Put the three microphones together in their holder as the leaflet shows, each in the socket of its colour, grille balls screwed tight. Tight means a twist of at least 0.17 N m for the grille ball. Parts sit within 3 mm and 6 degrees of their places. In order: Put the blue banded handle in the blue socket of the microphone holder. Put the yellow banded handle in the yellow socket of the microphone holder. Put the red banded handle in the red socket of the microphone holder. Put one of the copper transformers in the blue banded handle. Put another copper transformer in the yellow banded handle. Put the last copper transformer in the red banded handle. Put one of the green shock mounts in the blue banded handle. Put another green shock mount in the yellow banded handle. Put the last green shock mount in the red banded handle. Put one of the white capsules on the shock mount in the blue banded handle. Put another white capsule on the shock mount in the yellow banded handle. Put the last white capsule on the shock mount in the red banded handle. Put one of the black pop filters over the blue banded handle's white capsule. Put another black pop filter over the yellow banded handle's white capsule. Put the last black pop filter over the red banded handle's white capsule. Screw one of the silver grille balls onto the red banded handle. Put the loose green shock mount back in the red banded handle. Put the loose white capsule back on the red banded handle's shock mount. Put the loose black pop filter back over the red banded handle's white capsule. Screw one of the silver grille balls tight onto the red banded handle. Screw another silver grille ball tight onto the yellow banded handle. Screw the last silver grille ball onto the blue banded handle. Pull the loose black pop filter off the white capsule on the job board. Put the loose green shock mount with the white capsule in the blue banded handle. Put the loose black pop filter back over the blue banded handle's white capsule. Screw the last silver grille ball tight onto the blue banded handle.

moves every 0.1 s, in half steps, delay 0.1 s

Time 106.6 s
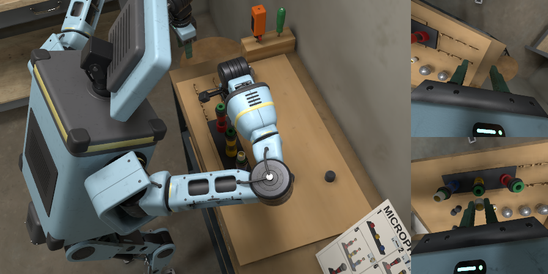C556 R502775450500600500463500593021e520736377 L463771522500600501454500589050e399717565

hold
hold
R492504495
R483510492
R483512492
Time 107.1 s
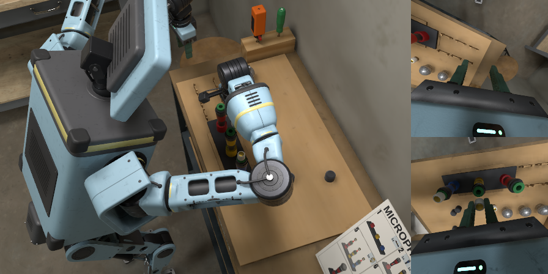C556 R500775449500600500463500593021e520736377 L463771522500600501454500589050e399717565

R486512495
R492514499
R498514500
R500512500
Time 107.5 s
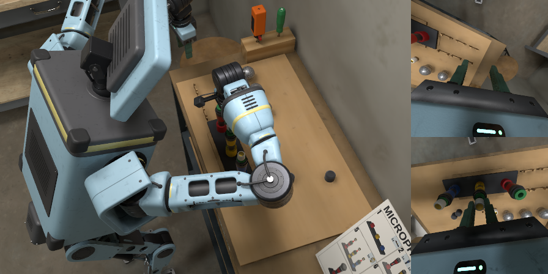C556 R498778448500600500463500593021e521738377 L463771522500600501454500589050e399717565

R500512500
R500516500
R500516500
R500510500
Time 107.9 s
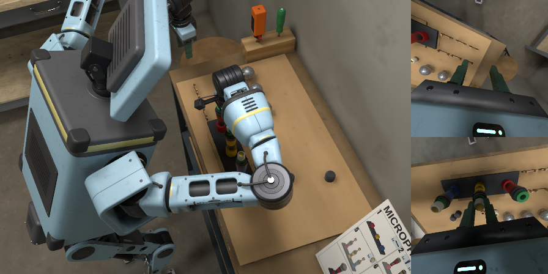C556 R498781448500600500463500593021e521739376 L463771522500600501454500589050e399717565

hold
hold
R500502500500500500520
hold
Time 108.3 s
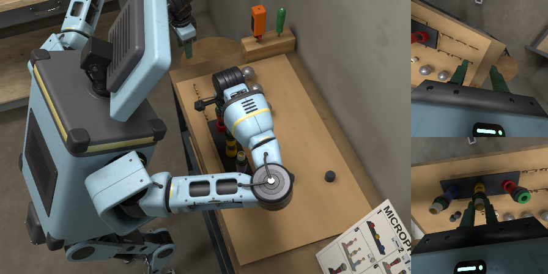C556 R498782448500600500463500593024e521740376 L463771522500600501454500589050e399717565

hold
hold
hold
hold
R502478502
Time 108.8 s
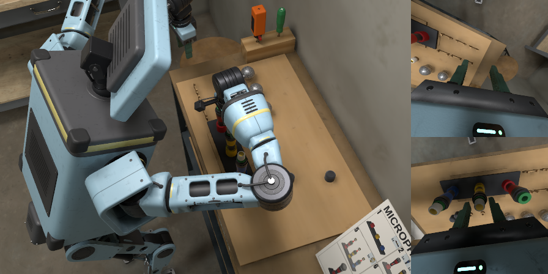C556 R498782448500600500463500593041e521740376 L463771522500600501454500589050e399717565

R507462507
R529490527500498500500e498488520
R554532548500494500500
R565556557500494500500
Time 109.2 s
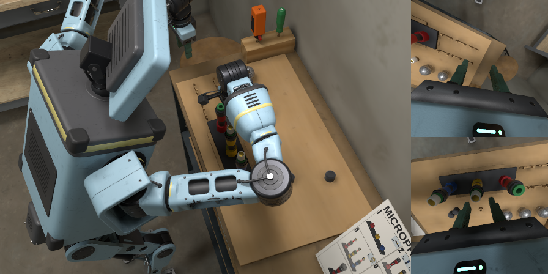C556 R504780454500600500461500592041e521738380 L462771522500600501454500589050e399716565

R567562559500494500500
R567560559500494500500
R565560557500494498500
R557556550500494498500
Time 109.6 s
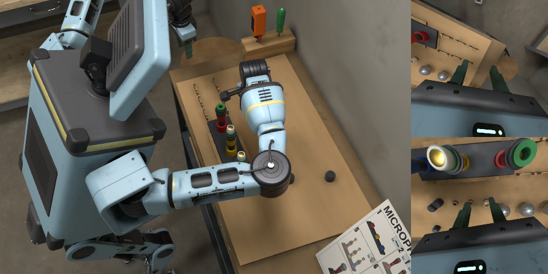C556 R519794467499600500457500590041e521746391 L463771522500600501454499589050e399716565

R544548539
R528534523502498498500
R511520511502498498500
R502510502
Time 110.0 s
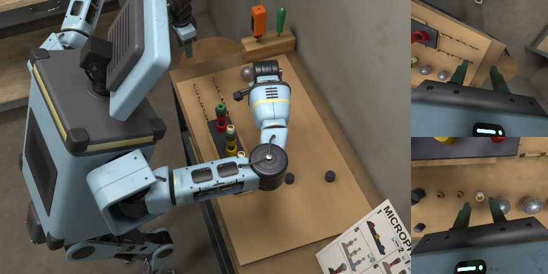C556 R525801472500600500455500589041e520750396 L463771522500600501454499589050e399716565

Re502494500
hold
R500500500
hold
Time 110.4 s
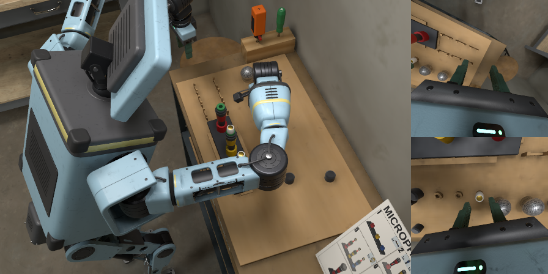C556 R525802472500600500455500589041e520749396 L463771522500600501454500589050e399717565

hold
R502516500
R502530500
R500536500
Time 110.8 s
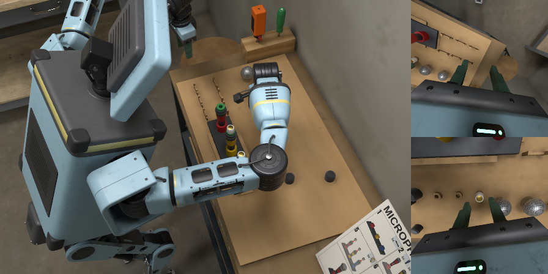C556 R526805472500600500455500589041e520751396 L463771522500600501454500589050e399717565

R500532500
R500530498
R500526498
R500518500
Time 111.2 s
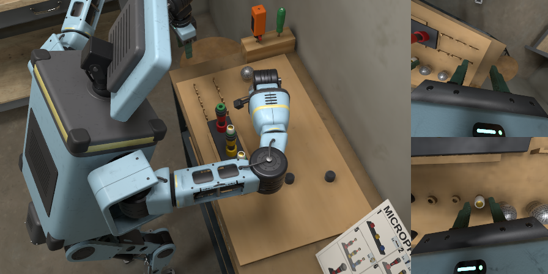C556 R526811472500600500455500589041e520754396 L463771522500600501454500589050e399717565

hold
hold
R500498500500500500460
hold
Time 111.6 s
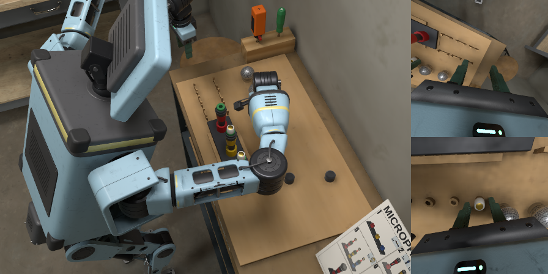C556 R526812472500600500455500589037e520755396 L463771522500600501454500589050e399717565

R500500500
hold
R500498500
R500486500
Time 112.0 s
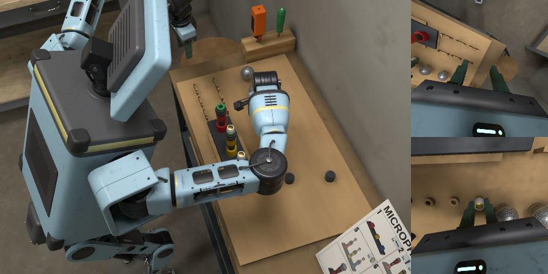C556 R526812472500600500455500589021e520755396 L463771522500600501454500589050e399717565

R500468500
R500452500
R500442500
R500448500e500468500
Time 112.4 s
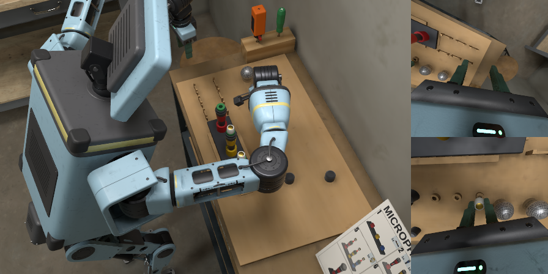C556 R526802472500600500455500589021e520750396 L463771522500600501454500589050e399717565

R500462500
R500480500
R500494500
hold
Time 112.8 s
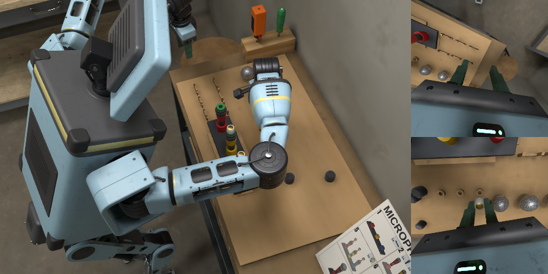C556 R526797472500600500455500589021e520747396 L463771522500600501454500589050e399717565

hold
R480484502
R457468504
R437450504
R423440504
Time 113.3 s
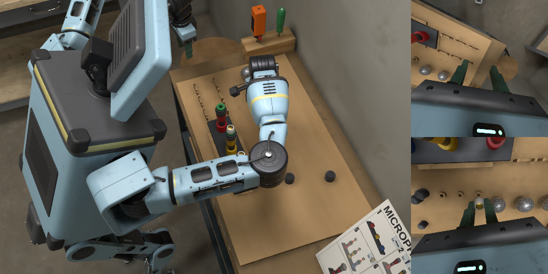C556 R519792473500600500455500589021e520744396 L463771522500600501454500589050e399717565

R417434506e492458519
R419436506
R427444505
R439456504
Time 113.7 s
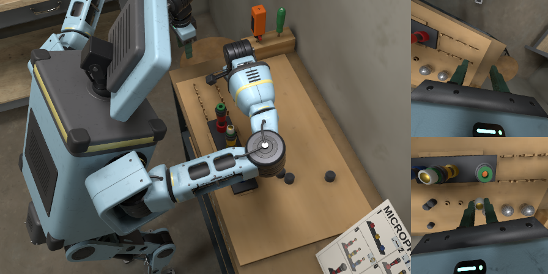C556 R502778474501600500455500589021e518736401 L463771522500600501454500589050e399717565

R462478502
R482496500
R494504499
hold
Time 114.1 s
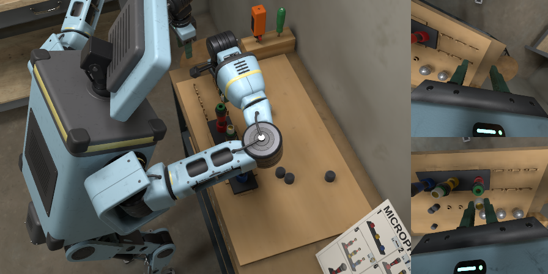C556 R495774474500600500455500589021e517734402 L463771522500600501454500589050e399717565

R500502500
hold
hold
hold
R492504495
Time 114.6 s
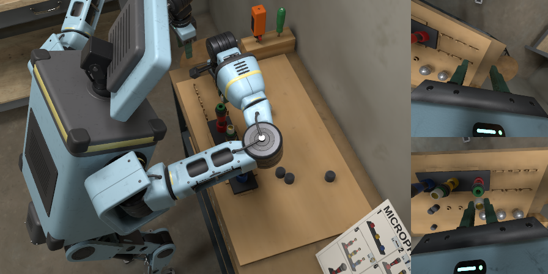C556 R494775474500600500455500589021e517735402 L463771522500600501454500589050e399717565

R485508492
R485510492
R489510493
R494512495
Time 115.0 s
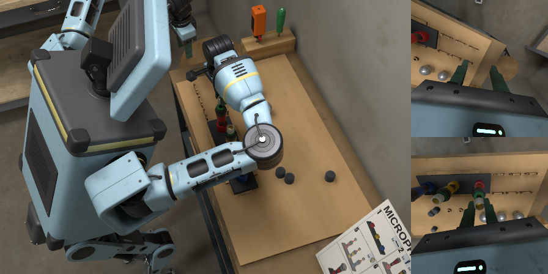C556 R492777473500600500455500589021e517736402 L463771522500600501454500589050e399717565

R498512500
R500512500
R500512500
R500516500
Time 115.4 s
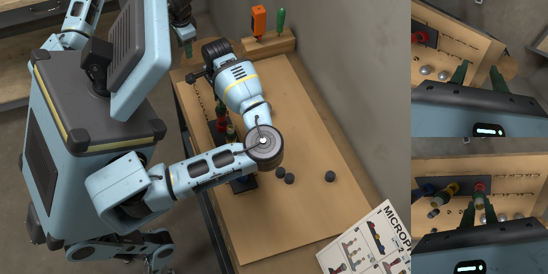C556 R491780472500600500455500589021e518737402 L463771522500600501454500589050e399717565

R500516500
R500510500
hold
hold
R500502500500500500520
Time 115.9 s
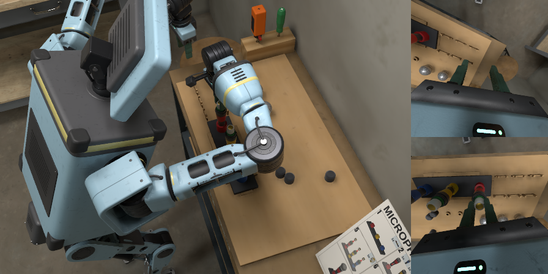C556 R491782472500600500455500589021e518738402 L463771522500600501454500589050e399717565

hold
hold
hold
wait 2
R502478500
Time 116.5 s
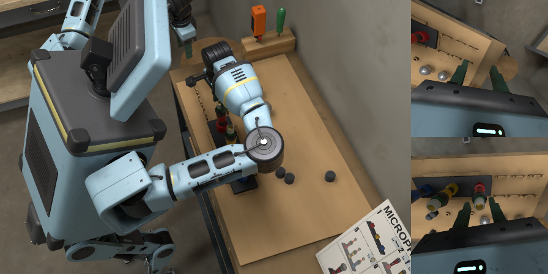C556 R491782472500600500455500589041e518738402 L463771522500600501454500589050e399717565

R504456498500500500508
R515448491
R534454481500502500500e503474470
R558484466
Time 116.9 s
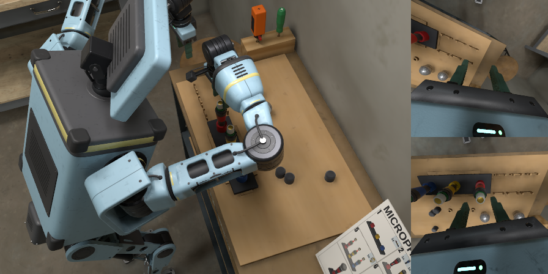C556 R494773471500600500455500589049e518733399 L463771522500600500454500589050e399717565

R575516455500502500500
R581532450500502500500
R583534450500502500500
R581534452498504500500
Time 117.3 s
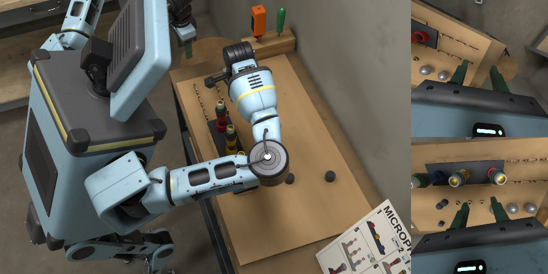C556 R510776461500600501456499590049e521738385 L463771522500600500454500589050e399717565

R581534452
R583534452500502500500
R581536452500502500500e499512450
R581534452e498512458
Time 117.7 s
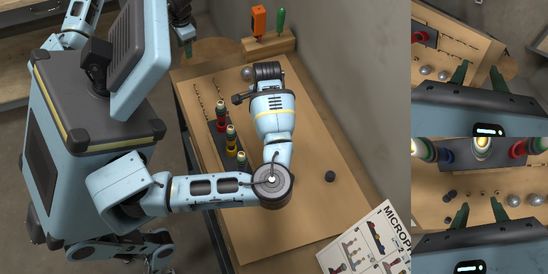C556 R528784450499600500458500591049e521743374 L463771522500600500454500589050e399717565

R583532452500502498500e498516464
R583534450500504498500
R581534452
R581536452500502500500
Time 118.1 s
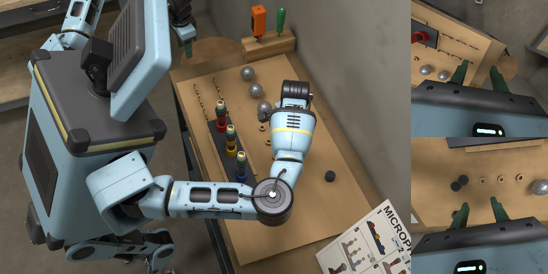C556 R546791439500600500460500592049e520746367 L463771522500600501454500589050e399717565

R581534450
R581532452498502500500
R579534454498504498500
R570532461e501506506
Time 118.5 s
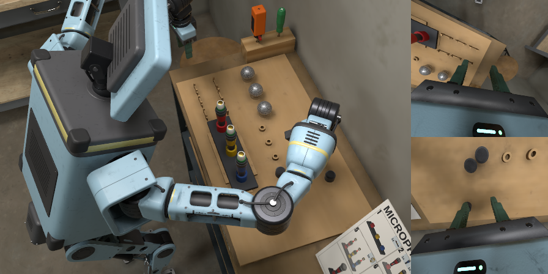C556 R564799429499600500461500592049e520750366 L463771522500600501454500589050e399717565

R555528467e503504510
R532518481
R513514493
R504508498
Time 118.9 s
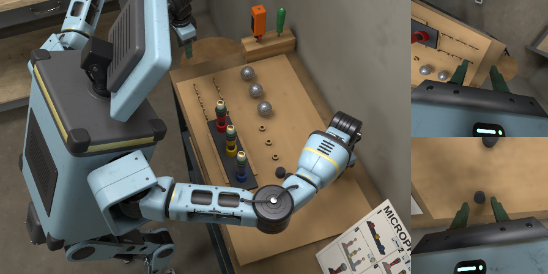C556 R573804423500600500462500593049e520751367 L463771522500600501454500589050e399717565

R502504500
hold
hold
hold
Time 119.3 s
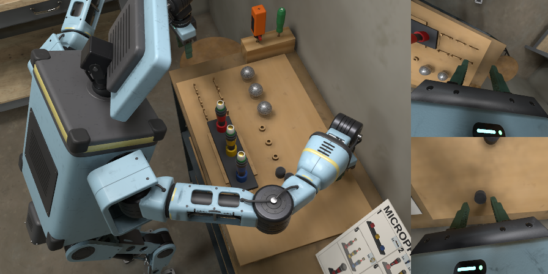C556 R574805423500600500462500593049e520751368 L463771522500600501454500589050e399717565

R500518502
R500536502
R500542502
R500534502
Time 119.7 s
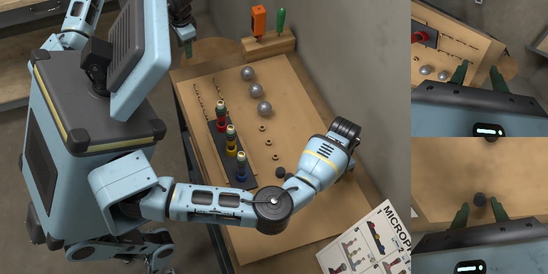C556 R574811423500600500462500593049e520754368 L463771522500600501454500589050e399717565

R498520500
R500506500
R500500500
R500500500500500500460
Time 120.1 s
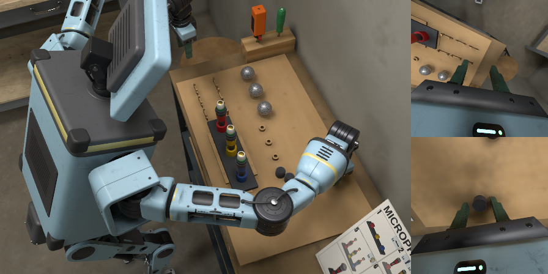C556 R574814423500600500462500593049e520756368 L463771522500600501454500589050e399717565

R500500500500500500460
R500500500500500500460
R500500500500500500466
hold
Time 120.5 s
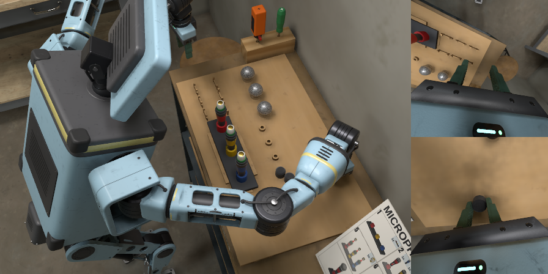C556 R574814423500600500462500593030e520756368 L463771522500600501454500589050e399717565

hold
R500498500
R500484500
R500468500
R500452500
R500444500
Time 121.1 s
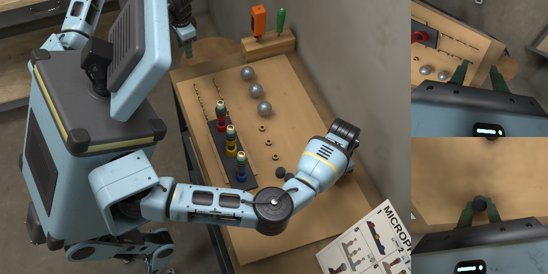C556 R574809423500600500462500593030e520753368 L463771522500600501454500589050e399717565

R500448500e502470500
R500460500
R502478500
hold
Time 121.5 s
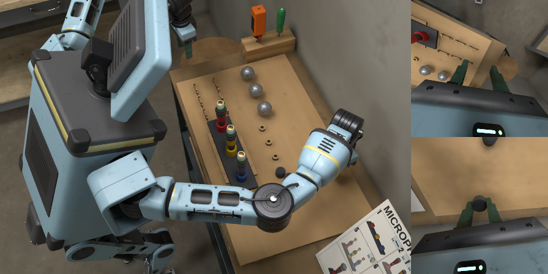C556 R574799423500600500462500593030e521748368 L463771522500600501454500589050e399717565

hold
hold
hold
R478490500
R454480501
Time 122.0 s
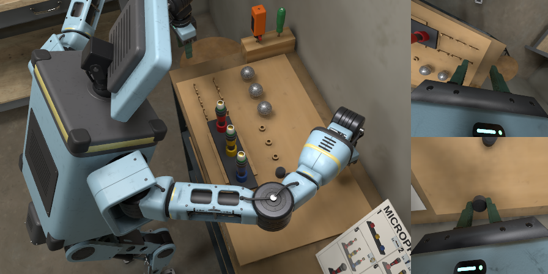C556 R573798423500600500462500593030e520748367 L463771522500600501454500589050e399717565

R431468503
R415462504
R409458503
R407458503
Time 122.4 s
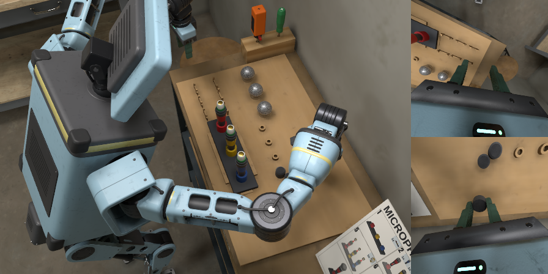C556 R558791424501600500462501593030e518746357 L463771522500600500454500589050e399717565

R405458505e489480469
R407456505e490476475
R407456505502502502500
R407458505
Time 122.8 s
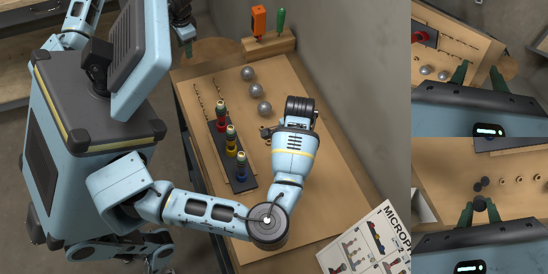C556 R537782425501600500462500593030e516742352 L463771522500600500454500589050e399717565

R407456503500500502500
R407458503
R417464504
R431472505
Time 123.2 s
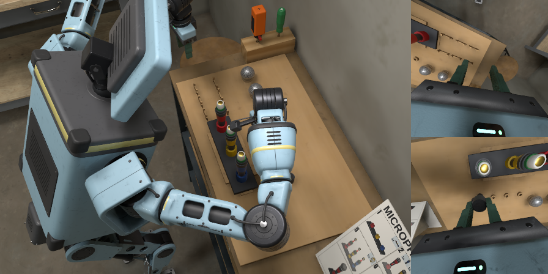C556 R517773425501600500462500593030e516738352 L463771522500600501454500589050e399717565

R457488504
R482500502
R494504501
R498504500
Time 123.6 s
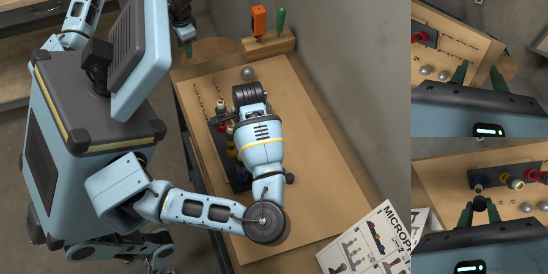C556 R509771426501600500463500593030e516737353 L463771522500600501454500589050e399717565

R500502500e500494498
hold
hold
hold
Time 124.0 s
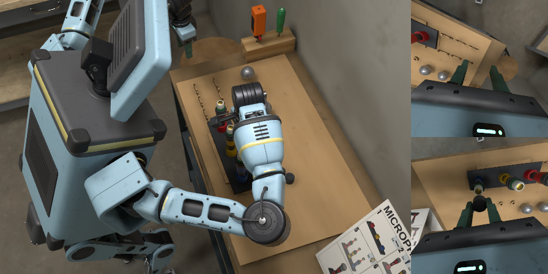C556 R509771426500600500462500593030e516737352 L463771522500600501454500589050e399717565

R490504495
R481508492
R479512492
R484512494
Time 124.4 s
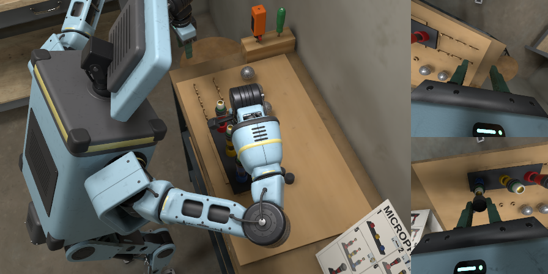C556 R507773425501600500462500593030e515737351 L463771522500600501454500589050e399717565

R492512497
R498512500
R500512500
R500514500
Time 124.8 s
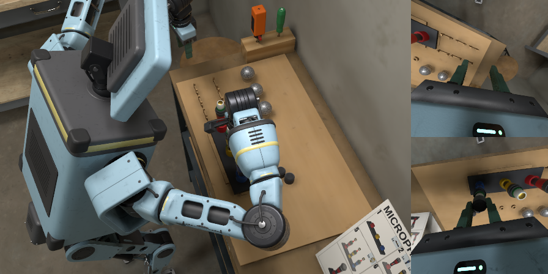C556 R505775424500600500462500593030e515738351 L463771522500600501454500589050e399717565

R500516500
R500518500
R500518500
R500516500
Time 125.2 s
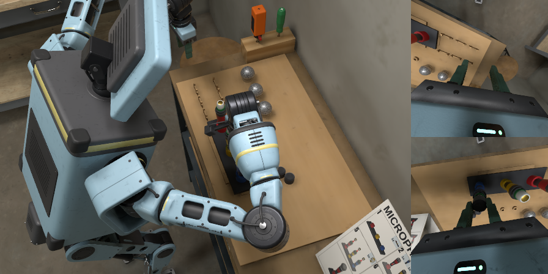C556 R505779424500600500463500593030e515740350 L463771522500600501454500589050e399717565

hold
hold
hold
R500500500500500500519
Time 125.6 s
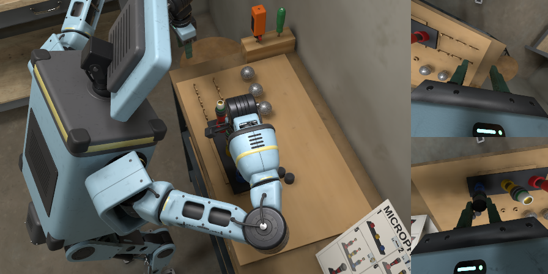C556 R505780424500600500463500593030e515741350 L463771522500600501454500589050e399717565

hold
hold
hold
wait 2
R500480500
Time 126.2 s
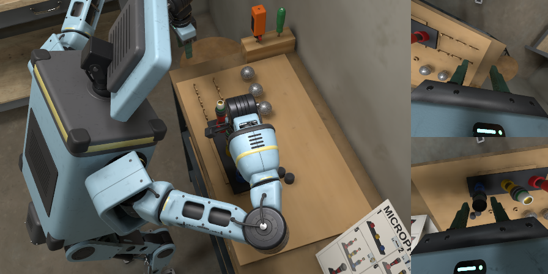C556 R505780424500600500463500593049e515741350 L463771522500600501454500589050e399717565

R500460500500502500500
R506450501500508500500
R518456500500516500500
R538494498500524500500
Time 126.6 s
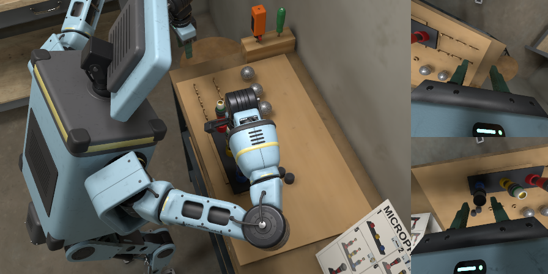C556 R506772424500600500466500594049e515737351 L463771522500600501454500589050e399717565

R559536498500532500500e497512488
R567560497500534500500
R569566497500534500500
R569568497500534500500
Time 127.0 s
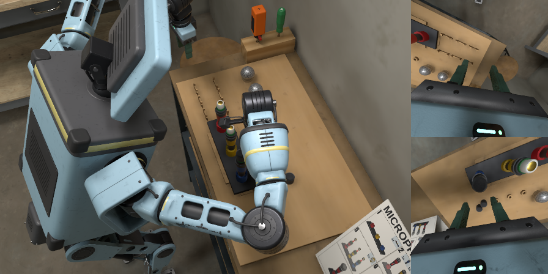C556 R518780424500600500489500599049e515742349 L463771522500600501454500589050e399717565

R569568497500534498500
R569566497500534498500
R569566497500532498500
R559560498500528498500
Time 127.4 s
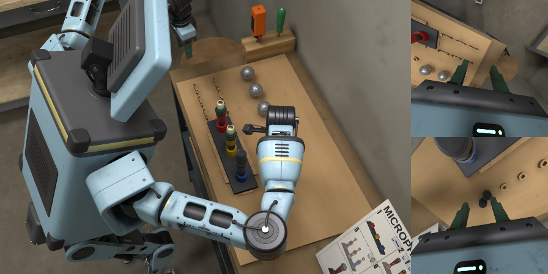C556 R534794423500600500516500599049e515748349 L463771522500600501454500589050e399717565

R546552499500524498500e503514508
R528536501500516498500
R512518501
R502508500500502500500
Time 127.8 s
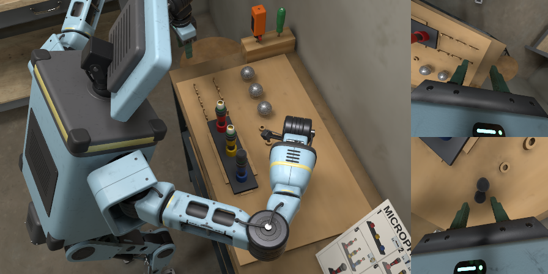C556 R542804423500600500530500595049e516750351 L463771522500600501454500589050e399717565

R500504500
hold
hold
hold
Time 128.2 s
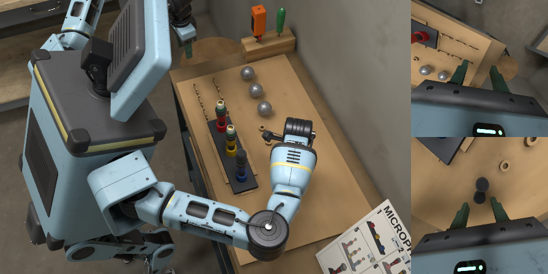C556 R542805423500600500531500595049e516751351 L463771522500600501454500589050e399717565

R500518500
R500536500
R498542500
R500534500
